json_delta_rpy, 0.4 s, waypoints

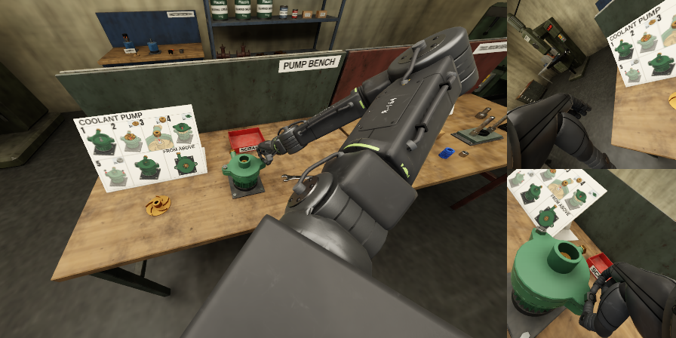R 338 -488 118, 9 2 -100, 93 -37 8, 6, tips 14 25 90, 15 51 91, 5 37 54, -8 35 49, -18 34 44. L 559 102 305, 0 0 -100, -100 0 0, 81, tips 13 10 103, 18 -89 104, 3 -90 105, -11 -90 102, -24 -88 86. Base. Head -56 48. Camera 96 -67 599, 38 -56 -74, -83 -56 0

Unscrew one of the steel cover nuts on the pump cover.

{"right": {"position": {"x": 2.3, "y": 1.2, "z": 1.4}, "rotation": {"roll": -5.7, "pitch": 2.4, "yaw": 55.9}, "grip": 0.00, "thumb": {"thumb_x": 2.1, "thumb_y": 10.0, "thumb_z": -3.9}, "index": {"index_x": 2.0, "index_y": -10.3, "index_z": -3.8}, "middle": {"middle_x": 0.0, "middle_y": 0.2, "middle_z": -0.3}, "ring": {"ring_x": -0.1, "ring_y": 0.3, "ring_z": -0.4}, "little": {"little_x": -0.3, "little_y": 1.3, "little_z": -1.2}}, "left": {"position": {"x": 0.8, "y": 0.2, "z": -0.4}, "rotation": {"roll": 0.0, "pitch": 0.1, "yaw": 0.0}}, "head": {"pan": 0.1, "tilt": 0.0}}
